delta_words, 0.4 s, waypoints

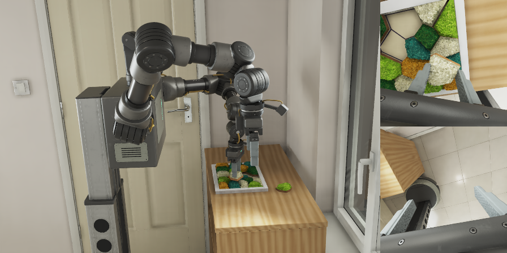R 154 462 1182, 0 100 0, -4 0 -100, 110. L 168 818 1865, 0 100 0, -39 0 -92, 47. Base. Camera 895, -2 30 95, 100 5 0

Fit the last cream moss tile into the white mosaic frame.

R right 1 tipaway 0 L right 35 up 1 away 63 ccw 43 close 11
